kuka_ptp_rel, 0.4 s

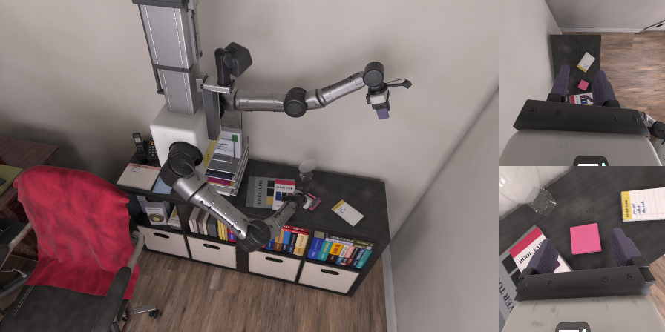R joints 58 18 -95 82 32 -16 -148, 547 85 851, 41 74 -53, 88 -48 1, 90. L joints 92 -2 -3 38 6 -100 -5, 767 189 1338, 49 -8 -87, -18 -98 -1, 40. Torso joints 399. Base. Camera 448 -912 2090, -14 67 -73, 98 22 1

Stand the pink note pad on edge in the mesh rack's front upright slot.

R: PTP_REL {A1 -2.76, A2 -5.25, A3 -2.28, A4 -12.02, A5 -3.39, A6 9.76, A7 2.10}
L: PTP_REL {A1 0.10, A2 -0.01, A3 0.00, A4 -0.17, A5 0.00, A6 0.08, A7 0.00}
